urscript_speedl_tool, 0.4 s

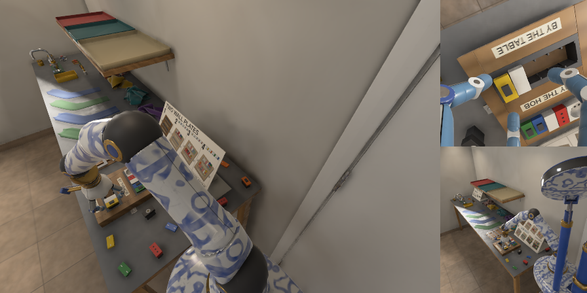R -428 664 390, -11 98 16, 24 -13 96, 75, tips 0 -39 147, 49 28 147, -35 20 147. Base. Head -39 45. Camera 743, 0 70 71, 100 0 0

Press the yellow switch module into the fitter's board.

speedl(in_tool([-0.013, -0.008, -0.029, 0.29, -0.25, -0.46]), a=5)
rq_move(119)
set_thumb([0.000, -0.003, 0.000])
set_index([0.000, 0.000, 0.000])
set_middle([0.000, 0.000, 0.000])
set_base([0.000, 0.000, 0.000])
set_head([0.00, 0.00])
